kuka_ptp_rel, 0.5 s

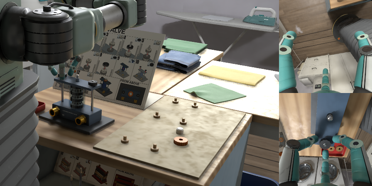R joints 94 21 -95 87 -119 104 76, 540 -80 1017, 0 1 -100, -72 69 1, 41, tips 0 -28 147, 24 14 146, -25 15 146. L joints 113 59 -83 125 -113 131 -69, 360 276 1176, 0 0 -100, 0 -100 0, 142, tips 0 82 147, 71 -41 147, -71 -41 147. Torso joints 422. Base. Camera -762 -519 1429, 94 12 -33, 15 -99 7

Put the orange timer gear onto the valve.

R: PTP_REL {A1 5.09, A2 3.37, A3 0.99, A4 2.51, A5 2.13, A6 4.68, A7 1.66}
R: GRIP(41.9)
R: SET_index({index_x 1.3, index_y 0.4, index_z 0.0})
L: PTP_REL {A1 0.00, A2 -0.08, A3 0.03, A4 0.03, A5 0.02, A6 0.01, A7 0.11}
